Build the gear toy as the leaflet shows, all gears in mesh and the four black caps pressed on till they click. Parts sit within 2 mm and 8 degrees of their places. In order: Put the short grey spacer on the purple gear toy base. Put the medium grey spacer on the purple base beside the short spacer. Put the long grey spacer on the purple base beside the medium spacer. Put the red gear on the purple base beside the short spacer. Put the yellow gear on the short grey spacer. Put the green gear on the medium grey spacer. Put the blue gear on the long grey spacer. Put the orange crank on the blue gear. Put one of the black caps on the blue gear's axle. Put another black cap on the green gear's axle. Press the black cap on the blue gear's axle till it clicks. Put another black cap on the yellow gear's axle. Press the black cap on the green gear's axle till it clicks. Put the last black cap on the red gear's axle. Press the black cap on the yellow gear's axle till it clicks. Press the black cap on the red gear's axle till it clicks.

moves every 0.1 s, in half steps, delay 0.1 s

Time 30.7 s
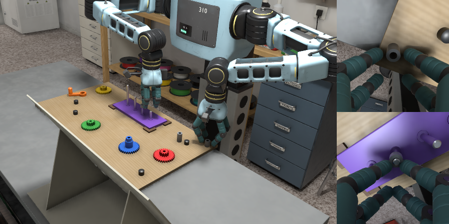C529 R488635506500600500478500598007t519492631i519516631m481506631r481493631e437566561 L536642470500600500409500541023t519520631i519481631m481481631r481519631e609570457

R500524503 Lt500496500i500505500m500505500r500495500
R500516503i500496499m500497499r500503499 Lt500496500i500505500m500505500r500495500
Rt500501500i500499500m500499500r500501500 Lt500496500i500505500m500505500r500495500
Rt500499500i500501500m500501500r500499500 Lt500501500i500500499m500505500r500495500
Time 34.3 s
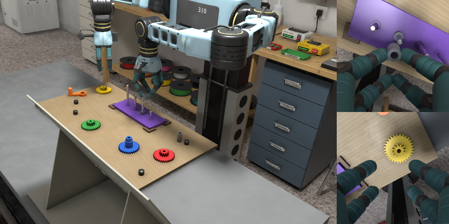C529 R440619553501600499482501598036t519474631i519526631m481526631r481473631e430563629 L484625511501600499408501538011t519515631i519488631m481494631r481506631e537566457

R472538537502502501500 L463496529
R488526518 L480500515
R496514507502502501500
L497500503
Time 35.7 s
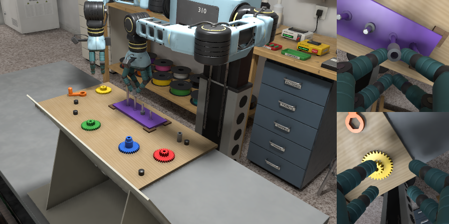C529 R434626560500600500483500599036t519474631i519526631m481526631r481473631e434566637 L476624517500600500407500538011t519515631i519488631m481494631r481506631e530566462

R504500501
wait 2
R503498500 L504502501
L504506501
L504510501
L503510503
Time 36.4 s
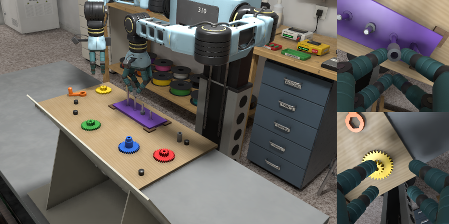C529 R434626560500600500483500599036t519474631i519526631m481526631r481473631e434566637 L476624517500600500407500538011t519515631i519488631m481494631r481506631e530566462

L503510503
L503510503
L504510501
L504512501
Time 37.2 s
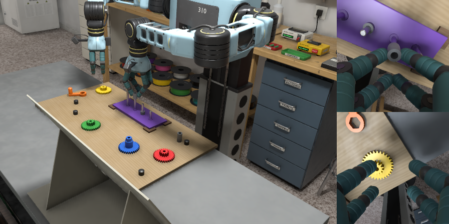C529 R434626560500600500483500599036t519474631i519526631m481526631r481473631e434566636 L476629518500600500407500538011t519515631i519488631m481494631r481506631e529568463

L506548499
L504542498
L503532500
L503522500t500497499i500505499m500504498r500496498
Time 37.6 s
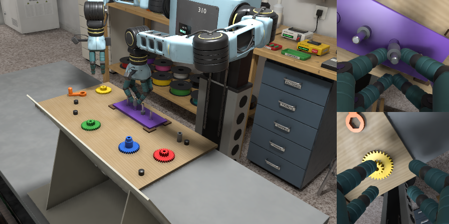C529 R434626560500600500483500599036t519474631i519526631m481526631r481473631e434566636 L476636518500600500407500538011t519514631i519488631m481494631r481506631e529571463

L503512500t500499499i500502499m500501499r500499499
Lt500501500i500499500m500499500r500501500
L503500500t500503500i500497500m500497500r500503500
Lt500505500i500495500m500495500r500505500
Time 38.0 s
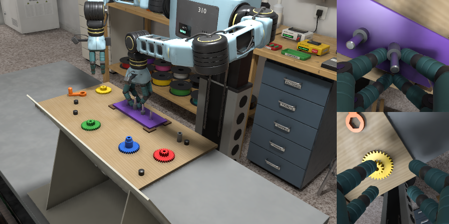C529 R434626560500600500483500599036t519474631i519526631m481526631r481473631e434566636 L476639518500600500407500538013t519515631i519487631m481493631r481507631e529573463

Lt500511500i500489500m500485500r500516500
Lt500506500i500492500m500486500
hold
Lm500495500
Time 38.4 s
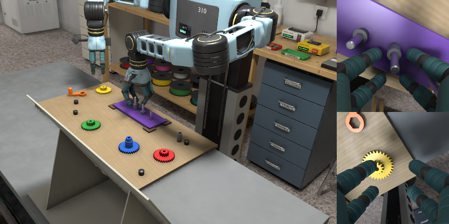C529 R434626560500600500483500599036t519474631i519526631m481526631r481473631e434566636 L476639518500600500407500538030t519524631i519478631m481481631r481519631e529573463

hold
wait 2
L503492500
L502482501
L500466500
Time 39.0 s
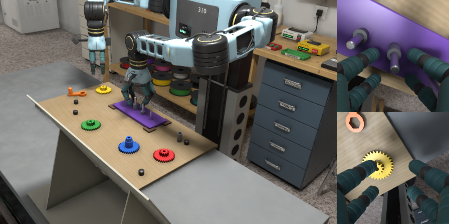C529 R434626560500600500483500599036t519474631i519526631m481526631r481473631e434566636 L476638518500600500407500538031t519524631i519477631m481477631r481524631e529573463

L500452497500498500500
L507440488500488500500
L520434475500476500500
L544448446498468499500e551470459
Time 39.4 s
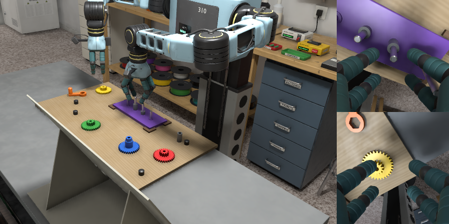C529 R434626560501600500483500599036t519474631i519526631m481526631r481473631e434566636 L476632517500600500407500536031t519524631i519477631m481477631r481524631e530570462

L568466421498464499500e584478445
L581488401498462499500e605488439
L586502395500462500500e619496443
L587510391501462498500
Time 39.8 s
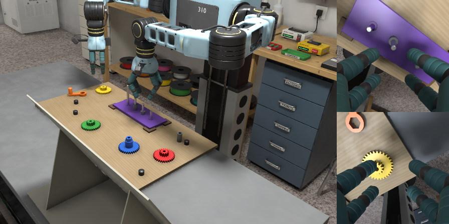C529 R434626560501600500483500599036t519474631i519526631m481526631r481473631e434565636 L484625507500600500402500519031t519524631i519477631m481477631r481524631e541566455

L587514391500462497500
L587516391500462497500
L588520393498462499500
L582524404498462499500
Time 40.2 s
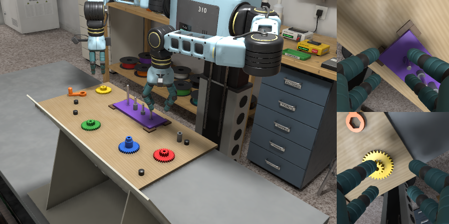C529 R434626560501600500483500599036t519474631i519526631m481526631r481473631e434565637 L497627490500600500400500498031t519524631i519477631m481477631r481524631e561566448

L571526416500462497500
L556524435500462497500
L540522455498464499500
L524516473498472499500
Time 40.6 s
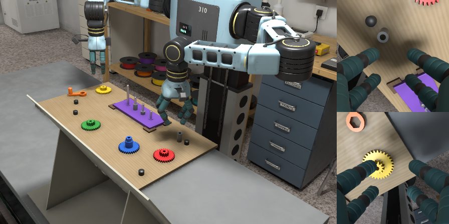C529 R434626560500600500483500599036t519474631i519526631m481526631r481473631e434565637 L508631475500600500403500477031t519524631i519477631m481477631r481524631e579568447

hold
hold
hold
hold
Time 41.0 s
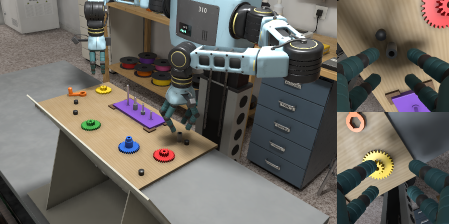C529 R434626560500600500483500599036t519474631i519526631m481526631r481473631e434565636 L511633472500600500406500466031t519524631i519477631m481477631r481524631e583569447

hold
hold
L500500503
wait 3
L501510514
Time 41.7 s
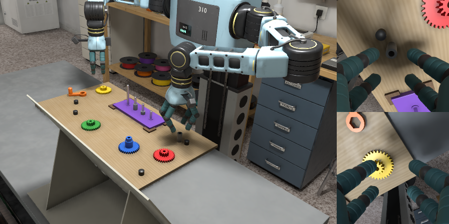C529 R434626560500600500483500599036t519474631i519526631m481526631r481473631e434565636 L511633472501600500406500466031t519524631i519477631m481477631r481524631e583569447

L499520523
L499528523
L500530513
L502530504
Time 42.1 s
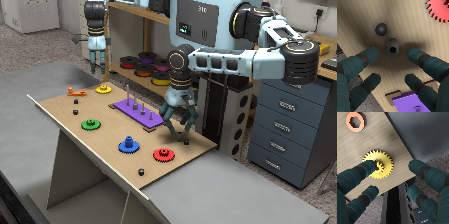C529 R434626560500600500483500599036t519474631i519526631m481526631r481473631e434565636 L511636475501600500406501466031t519524631i519477631m481477631r481524631e581570447

L503528500
L503524500e498500499
L502516501e496498499
hold
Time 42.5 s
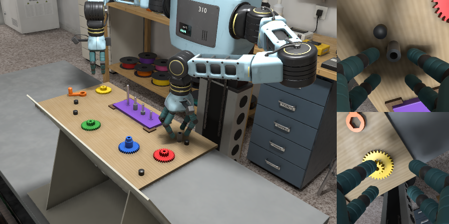C529 R434626560500600500483500599036t519474631i519526631m481526631r481473631e434565636 L511641475501600500406501466031t519524631i519477631m481477631r481524631e580571447

L502504501
hold
Lt500495500i500506500m500505500r500495500
hold
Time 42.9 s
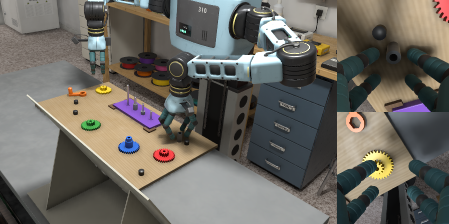C529 R434626560500600500483500599036t519474631i519526631m481526631r481473631e434565636 L511641475501600500406500466031t519524631i519477631m481477631r481524631e580571447

L501500498t500495500i500506500m500505500
Lt500495500i500506500m500505500r500495500
Lt500495500i500506500m500505500
Lt500495500i500506500m500505500r500495500
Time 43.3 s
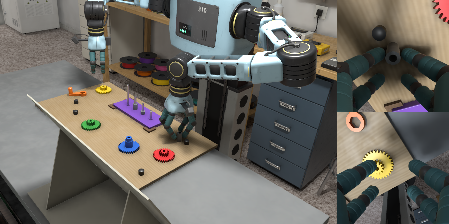C529 R434626560500600500483500599036t519474631i519526631m481526631r481473631e434565636 L511641475501600500406500466016t519517631i519484631m481483631r481518631e580571447

Lt500495500i500506500m500505500r500495500
Lt500501500i500501499m500505500r500495500
Lt500501500m500505500r500495500
Lm500505500r500495500
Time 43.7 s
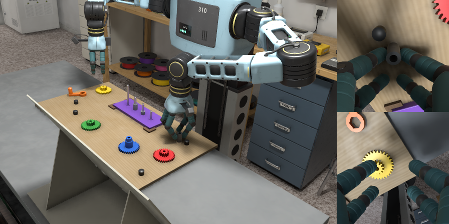C529 R434626560500600500483500599036t519474631i519526631m481526631r481473631e434565636 L511641475501600500406500466013t519515632i519486632m481489631r481512631e580571447

Lm500505500r500495500
Lm500505500r500495500
Lt500498500m500501500r500499500
Lt500495498i500506498m500505497r500495497
